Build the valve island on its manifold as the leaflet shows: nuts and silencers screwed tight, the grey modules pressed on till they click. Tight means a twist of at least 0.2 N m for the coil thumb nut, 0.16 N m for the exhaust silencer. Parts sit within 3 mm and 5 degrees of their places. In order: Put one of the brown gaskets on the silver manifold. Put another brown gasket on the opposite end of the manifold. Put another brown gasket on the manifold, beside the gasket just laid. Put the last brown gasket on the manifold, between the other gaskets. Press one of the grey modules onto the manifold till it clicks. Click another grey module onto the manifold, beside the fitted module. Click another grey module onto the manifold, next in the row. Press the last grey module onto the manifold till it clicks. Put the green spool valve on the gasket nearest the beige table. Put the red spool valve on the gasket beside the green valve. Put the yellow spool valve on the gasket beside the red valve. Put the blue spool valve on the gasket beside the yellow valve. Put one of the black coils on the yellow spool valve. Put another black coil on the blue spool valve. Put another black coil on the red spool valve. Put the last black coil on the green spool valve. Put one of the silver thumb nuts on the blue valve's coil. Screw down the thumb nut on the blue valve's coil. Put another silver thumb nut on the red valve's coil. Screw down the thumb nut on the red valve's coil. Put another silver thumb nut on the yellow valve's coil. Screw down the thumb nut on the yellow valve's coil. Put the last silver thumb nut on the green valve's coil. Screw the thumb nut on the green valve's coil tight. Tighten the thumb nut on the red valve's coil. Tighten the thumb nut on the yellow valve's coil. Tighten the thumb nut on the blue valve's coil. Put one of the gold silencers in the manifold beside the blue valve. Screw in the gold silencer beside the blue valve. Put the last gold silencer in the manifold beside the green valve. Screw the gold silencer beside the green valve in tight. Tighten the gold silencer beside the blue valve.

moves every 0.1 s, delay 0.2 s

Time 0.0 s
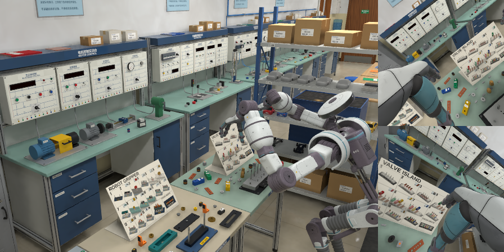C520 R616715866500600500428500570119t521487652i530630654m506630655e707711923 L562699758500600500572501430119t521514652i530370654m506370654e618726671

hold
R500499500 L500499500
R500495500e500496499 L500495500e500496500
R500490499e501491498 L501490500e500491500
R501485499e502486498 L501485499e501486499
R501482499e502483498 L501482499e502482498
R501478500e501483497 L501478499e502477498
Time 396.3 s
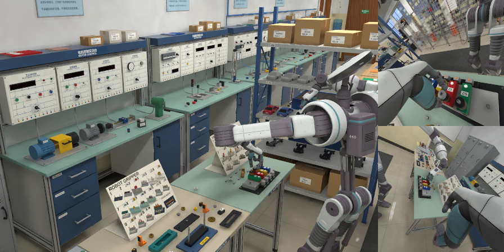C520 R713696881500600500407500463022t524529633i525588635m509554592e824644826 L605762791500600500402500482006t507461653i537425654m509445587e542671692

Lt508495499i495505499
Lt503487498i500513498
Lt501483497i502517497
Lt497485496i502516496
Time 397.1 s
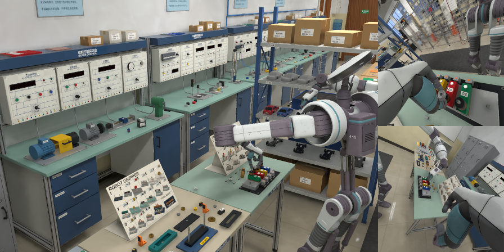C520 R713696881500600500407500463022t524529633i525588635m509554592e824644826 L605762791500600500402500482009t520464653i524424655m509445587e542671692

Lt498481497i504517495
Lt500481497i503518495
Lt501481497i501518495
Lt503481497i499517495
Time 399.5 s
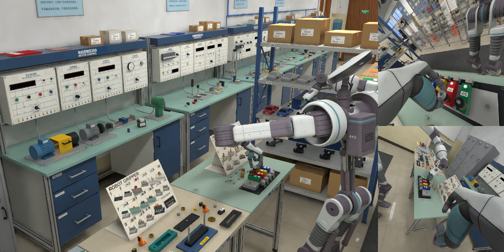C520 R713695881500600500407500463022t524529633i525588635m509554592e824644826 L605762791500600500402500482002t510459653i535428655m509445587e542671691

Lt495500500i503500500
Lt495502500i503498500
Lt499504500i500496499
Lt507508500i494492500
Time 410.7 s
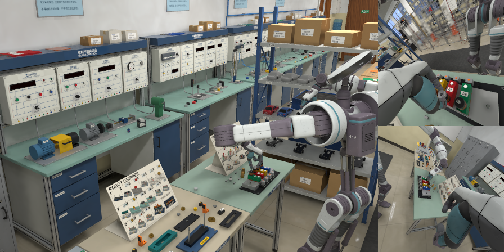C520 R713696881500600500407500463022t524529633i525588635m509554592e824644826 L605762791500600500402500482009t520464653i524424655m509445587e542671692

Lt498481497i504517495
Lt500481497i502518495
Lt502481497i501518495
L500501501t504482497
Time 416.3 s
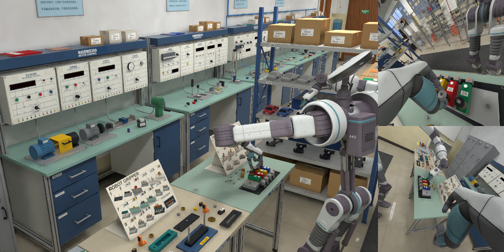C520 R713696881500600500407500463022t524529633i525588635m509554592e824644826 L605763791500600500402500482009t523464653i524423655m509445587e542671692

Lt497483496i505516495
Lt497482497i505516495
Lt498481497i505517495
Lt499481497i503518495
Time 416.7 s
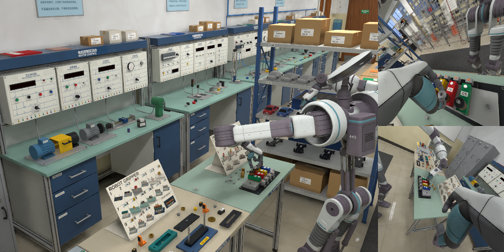C520 R713695881500600500407500463022t524529633i525588635m509554592e824644826 L605763791500600500402500482007t517463653i528424655m509445587e542671692

Lt501481497i501518495
L500501500t502482497i498518495
Lt495497500i503503500
Lt494500500i504499500
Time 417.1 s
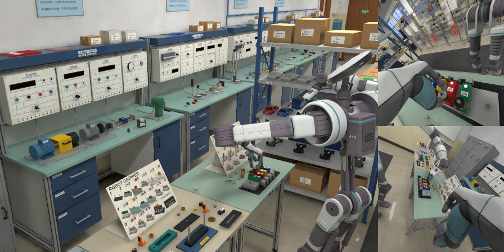C520 R713696881500600500407500463022t524529633i525588635m509554592e824644826 L605762791500600500402500482000t510458653i537429655m509445587e542671692

Lt495502499i503498499
Lt501506499i498494499
Lt509509500i490491500
Lt516510500i484491500
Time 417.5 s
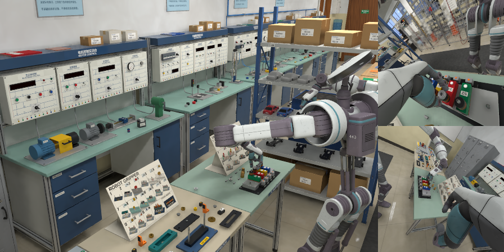C520 R713696881500600500407500463022t524529633i525588635m509554592e824644826 L605763791500600500402500482000t503458653i541429655m509445587e542671692

Lt516507500i485495500
Lt510499499i492502499
Lt505489498i499511498
Lt502483497i502516497
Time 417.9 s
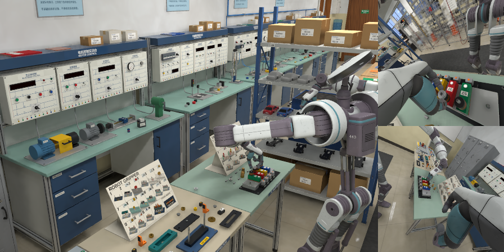C520 R713696881500600500407500463022t524529633i525588635m509554592e824644826 L605763791500600500402500482015t521468653i524419655m509445587e542671692

Lt498485497i502516497
Lt498485497i503516496
Lt498485496i504516495
Lt497484496i505516495
Lt497483496i505517495
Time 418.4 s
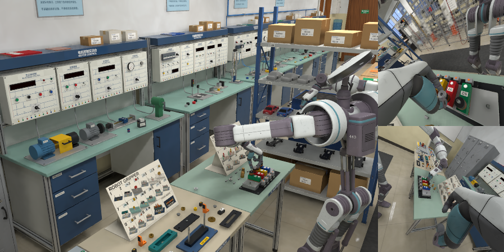C520 R713696881500600500407500463022t524529633i525588635m509554592e824644826 L605763791500600500402500482009t521464653i524423655m509445587e542671692

Lt497481497i505517495
Lt497481497i503518495
Lt498480497i501518495
Li499518495
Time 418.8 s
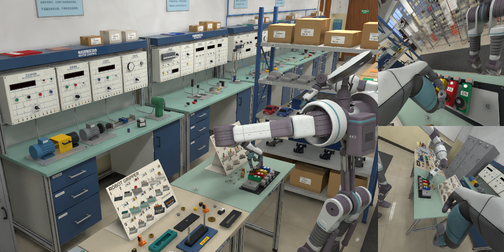C520 R713696881500600500407500463022t524529633i525588635m509554592e824644826 L605763791500600500402500482006t515461653i533425655m509445587e542671692

Lt494495499i504505499
Lt493498499i505502499
Lt493499499i505500499
Lt498503499i500497499
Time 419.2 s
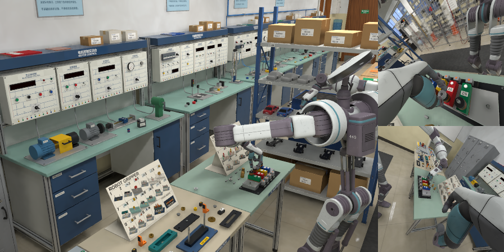C520 R713696881500600500407500463022t524529633i525588635m509554592e824644826 L605763791500600500402500482001t509459654i538428656m509445587e542671691

Lt506508500i493492500
Lt514510500i486491500
Lt517508500i484493500
Lt513502500i490499500
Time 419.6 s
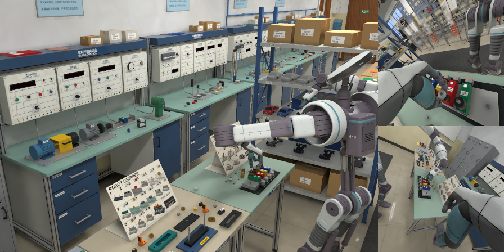C520 R713696881500600500407500463022t524529633i525588635m509554592e824644826 L605763791500600500402500482004t505460653i539426654m509445587e542671692

Lt507493499i496507499
Lt503486497i501515497
Lt501484496i502516496
Lt498485496i503516496
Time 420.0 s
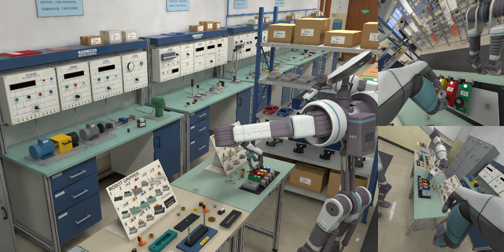C520 R713696881500600500407500463022t524529633i525588635m509554592e824644826 L605763791500600500402500482011t523465653i524421655m509445587e542671692

Lt497485496
Lt496484496i504516495
Lt496483496i505516495
Lt495482497i505517495
Lt495481497i504518495
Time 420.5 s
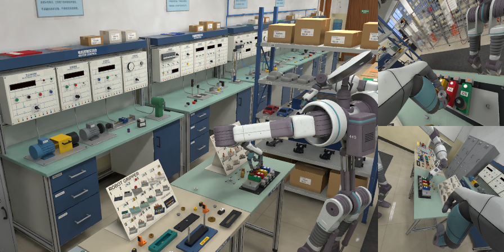C520 R713696881500600500407500463022t524529633i525588635m509554592e824644826 L605763791500600500402500482008t521463653i526424655m509445587e542671692

Lt495480497i502519495
Lt497479496i501518495
hold
Lt498487497i499510496
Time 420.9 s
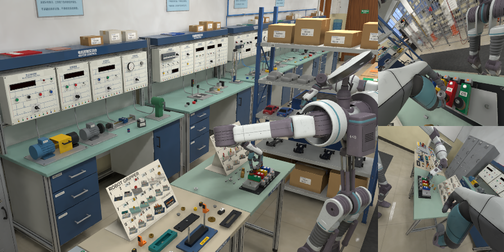C520 R713695881500600500407500463022t524529633i525588635m509554592e824644826 L605762790500600500402500482005t516461655i535427656m509445587e542671691

Lt493494498i502501499
Lt488498498i504497500
Lt493500498i503496500
Lt502506499i497492500
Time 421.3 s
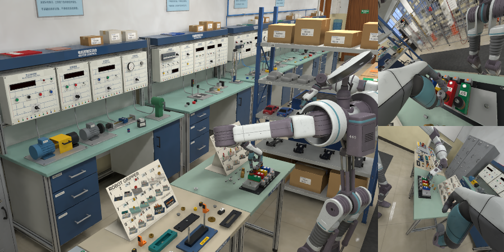C520 R713695881500600500407500463022t524529633i525588635m509554592e824644826 L605763790500600500402500482000t509459654i539431654m509445587e542671691

Lt511509500i489491500
Lt515509500i485492500
Lt499499500i501501500
Lt501499500i499499500m500500503
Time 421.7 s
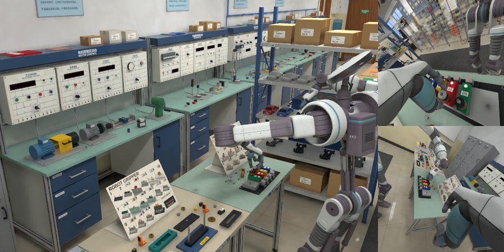C520 R713696881500600500407500463022t524529633i525588635m509554592e824644826 L605763791500600500402500482010t512464653i533422655m509445587e542671692

Lt506501500i495497500m499500506
hold
Lm500500503
Lt501503500i496497500
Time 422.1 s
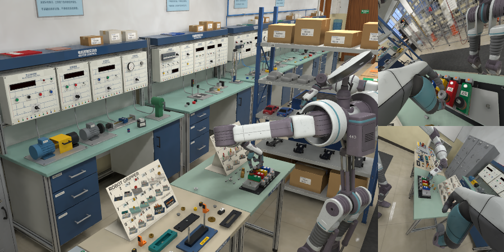C520 R713696881500600500407500463022t524529633i525588635m509554592e824644826 L605763791500600500402500482013t518466653i528419655m508445591e542671692

Lt500503500i497496500
hold
hold
L500499500
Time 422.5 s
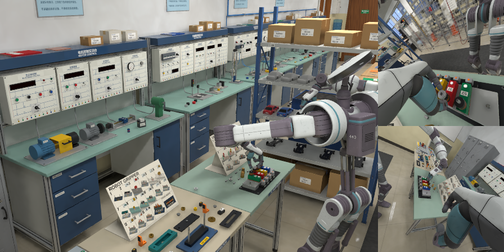C520 R713696881500600500407500463022t524529633i525588635m509554592e824644826 L605763791500600500402500482019t521469653i523414655m509445593e542671692

L500497500
L500494500
L500491500
L497485500t500504500i499497500
L491478500500498500500
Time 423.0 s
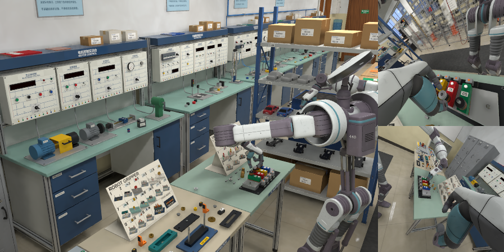C520 R713696881500600500407500463022t524529633i525588635m509554592e824644826 L605761791500600500402500482020t521470653i522414655m509445593e542671691

L478479500500493500500i500498500
L461491499500485500500i500499500e496490475
L447507498500478500500e497494469
L443522498500473500500e499500469
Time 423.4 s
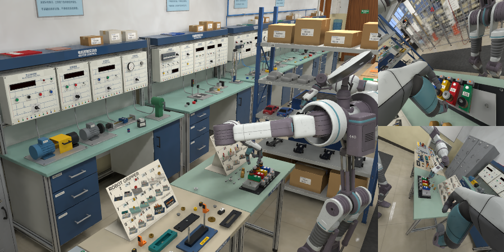C520 R713696881500600500407500463022t524529633i525588635m509554592e824644826 L601754791500600500402500478024t521473653i522411655m509445593e541668687

L444531498500472500500e501505473
L448535498501473501500e501507479
L457534499501476501500e501507484
L471533499501479501500e502507490
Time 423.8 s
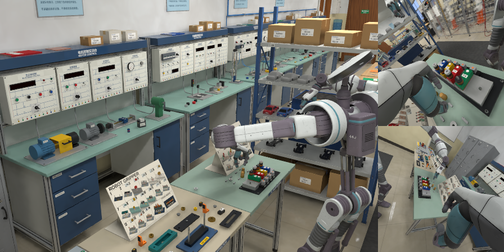C520 R713695881500600500407500463022t524529633i525588635m509554592e824644826 L578761790500600499416500445025t521473653i522411655m509445593e541667676

L484529500501483501500
L493524499501487501500
L499518499501492501500
L501509500
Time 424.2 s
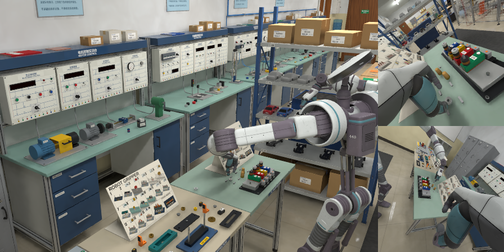C520 R713695881500600500407500463022t524529633i525588635m509554592e824644826 L565775790501600500439500421025t521473653i522411655m509445593e541671672

hold
hold
hold
hold
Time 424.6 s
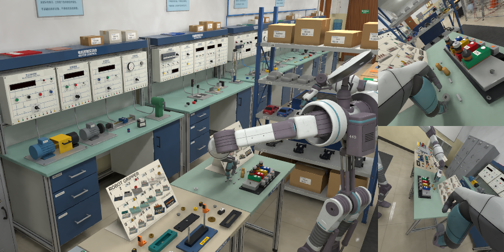C520 R713695881500600500407500463022t524529633i525588635m509554592e824644826 L564779790500600500442500418025t521473653i522411655m509445593e542672671

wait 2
L499494500500499500500
L498489500
L498496500
L500508500499500500500
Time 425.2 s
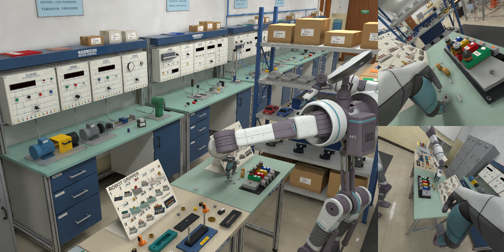C520 R713696881500600500407500463022t524529633i525588635m509554592e824644826 L564777790500600500443500418025t521473653i522411655m509445593e541671671

L500511500
hold
hold
hold
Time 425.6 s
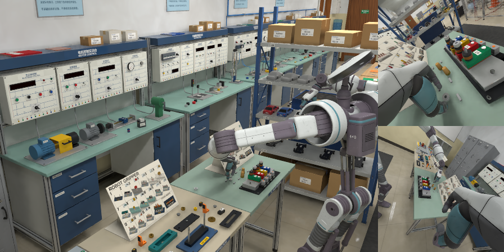C520 R713696881500600500407500463022t524529633i525588635m509554592e824644826 L564779790500600499443499418025t521473653i522411655m509445593e542672671

hold
hold
hold
L501494500
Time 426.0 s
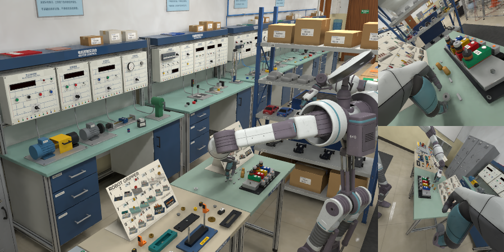C520 R713695881500600500407500463022t524529633i525588635m509554592e824644826 L564779790500600500443500418025t521473653i522411655m509445593e542672671

L501489500
L500496500501500500500
L501508499e500502503
L501510499500500499500
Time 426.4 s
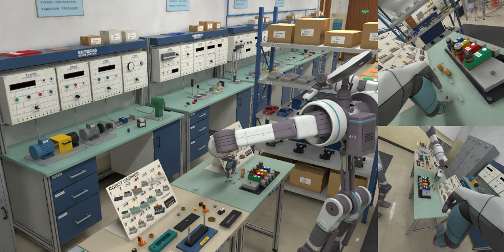C520 R713695881500600500407500463022t524529633i525588635m509554592e824644826 L564776790499600500443500418025t521473653i522411655m509445593e541671671

hold
hold
L500500500
hold
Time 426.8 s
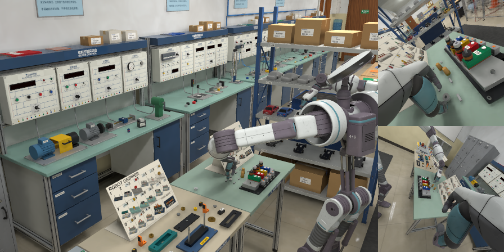C520 R713695881500600500407500463022t524529633i525588635m509554592e824644826 L564779790500600500443500418025t521473653i522411655m509445593e541671671

hold
hold
L500494500
L499490500
L499496500500501501500
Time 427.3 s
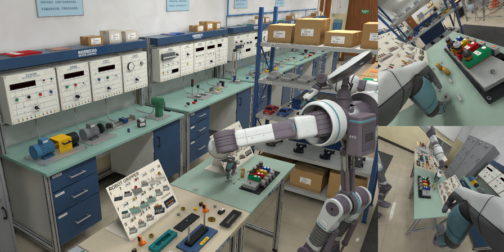C520 R713696881500600500407500463022t524529633i525588635m509554592e824644826 L564779790500600500443500418025t521473653i522411655m509445593e541671671

L500508499
L501510500
hold
hold
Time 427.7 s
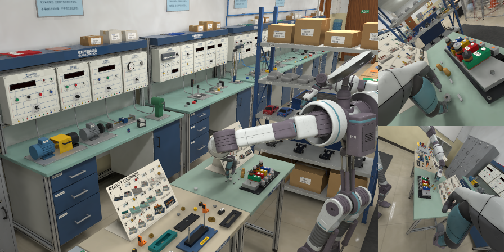C520 R714696881500600500407500463022t524529633i525588635m509554592e824644826 L564778790500600500442500418025t521473653i522411655m509445593e541671671

hold
L500500499
hold
hold
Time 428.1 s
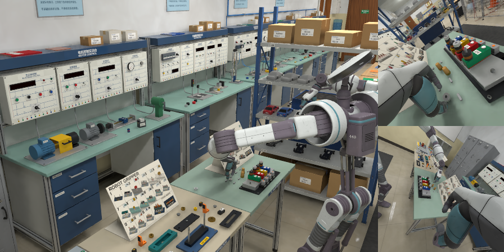C520 R713696881500600500407500463022t524529633i525588635m509554592e824644826 L564779790500600500442500418025t521473653i522411655m509445593e542672671

hold
L500493500
L500489500500499499500
L500496500
L501508500
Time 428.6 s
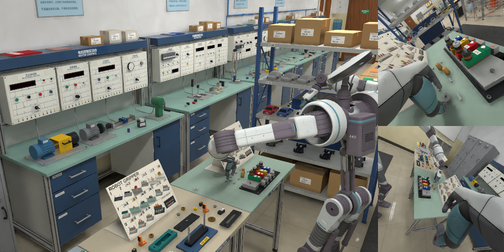C520 R713696881500600500407500463022t524529633i525588635m509554592e824644826 L564778790500600500442500418025t521473653i522411655m509445593e541671671

L501510500
hold
hold
hold
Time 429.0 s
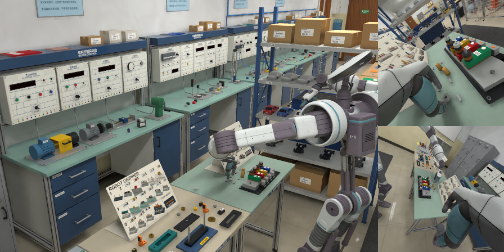C520 R713696881500600500407500463022t524529633i525588635m509554592e824644826 L564779790501600500443500418025t521473653i522411655m509445593e542672671

hold
hold
hold
hold
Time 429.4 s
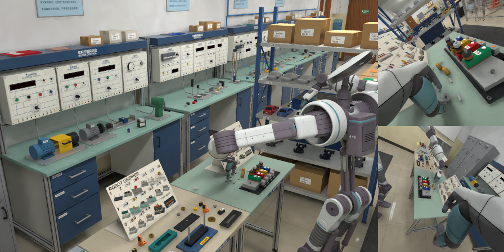C520 R713695881500600500407500463022t524529633i525588635m509554592e824644826 L564779790500600500443500418025t521473653i522411655m509445593e542672671

L500502500
L500504500
L500505500
L500505500
L501505500
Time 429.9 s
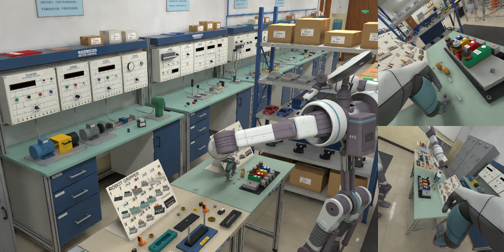C520 R713696881500600500407500463022t524529633i525588635m509554592e824644826 L564780790500600500443500418025t521473653i522411655m509445593e542673671

L501505500e499499504
L500505500
L500505500
L500505500
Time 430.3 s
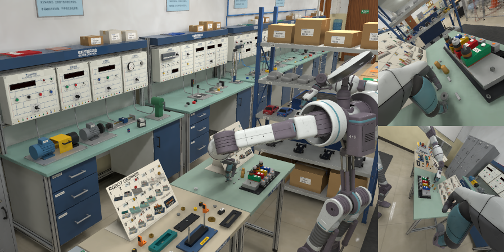C520 R713696881500600500407500463022t524529633i525588635m509554592e824644826 L564782790501600500443500418025t521473653i522411655m509445593e542673672

L500505500
L500504499
L500503500
L500503500
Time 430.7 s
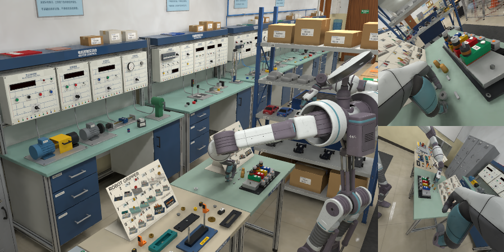C520 R713696881500600500407500463022t524529633i525588635m509554592e824644826 L564784790501600500443500418025t521473653i522411655m509445593e542674673

L500503500
L500502499
L500503499
L500504500
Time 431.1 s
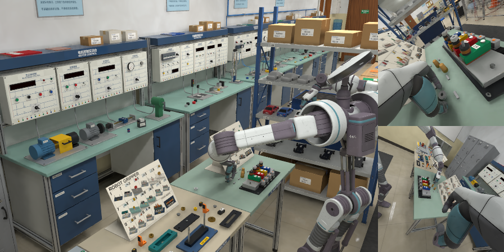C520 R713696881500600500407500463022t524529633i525588635m509554592e824644826 L564785790501600500443501418025t521473653i522411655m509445593e542674673

L500500500
hold
hold
hold
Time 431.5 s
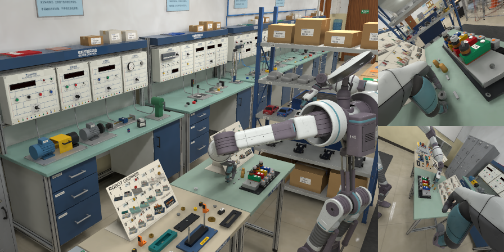C520 R713696881500600500407500463022t524529633i525588635m509554592e824644826 L565785790501600500443501418025t521473653i522411655m509445593e542675673

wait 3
Lt501499500i500502500
Lt500496500i500505500
hold
Lt500496500i501505500
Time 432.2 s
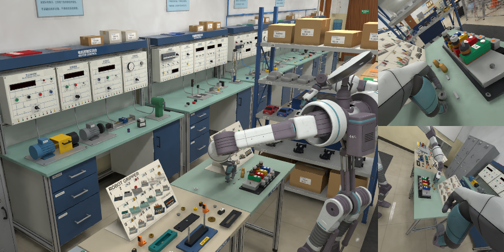C520 R713696881500600500407500463022t524529633i525588635m509554592e824644826 L564785790501600500443501418024t521473653i522411655m509445593e542675673

Lt500497500i500505500
Lt500497500i500505500
Lt500497500i500505500
Lt500497500i501506500
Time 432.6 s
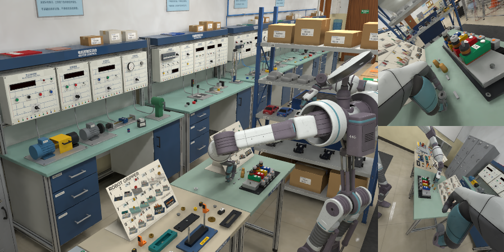C520 R713696881500600500407500463022t524529633i525588635m509554592e824644826 L564785790501600500443501418016t521468653i523417655m509445593e542675673

Lt500497500i501506500
Lt500496500i501506500
Lt500498500i500504499
Lt501492498i502510497m500500497
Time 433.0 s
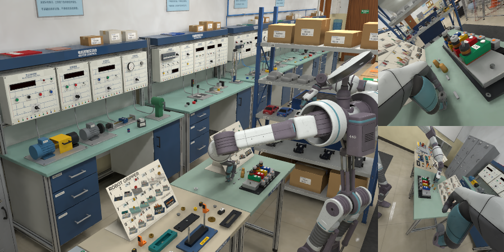C520 R713696881500600500407500463022t524529633i525588635m509554592e824644826 L564785790501600500443501418011t521466653i524423655m509445593e542674673

Lt502485496i503516495m500501496
Lt502483495i503517494m500501496
Lt501482495i502518494m500500496
L500498500499501501500m500500496
